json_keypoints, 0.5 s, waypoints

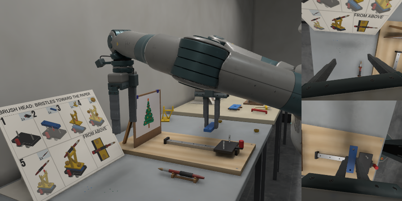R 428 -51 912, 0 -1 -100, -98 20 0, 29. L 673 265 987, 0 0 -100, 0 -100 0, 128. Base. Camera 335 1059 1214, 30 -94 -18, -95 -30 -3
{"right": {"points": [428.1, -49.1, 1032.0, 452.3, -55.4, 912.1, 404.5, -45.9, 911.9]}, "left": {"points": [673.4, 264.8, 1107.2, 673.2, 190.8, 987.2, 673.0, 338.8, 987.2]}, "base": [0.0, 0.0, 0.000]}

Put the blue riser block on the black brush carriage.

{"right": {"points": [427.8, -26.2, 1035.1, 437.4, -28.7, 915.1, 417.9, -24.3, 915.1]}, "left": {"points": [673.2, 264.4, 1107.5, 673.1, 190.5, 987.5, 673.0, 338.5, 987.6]}}
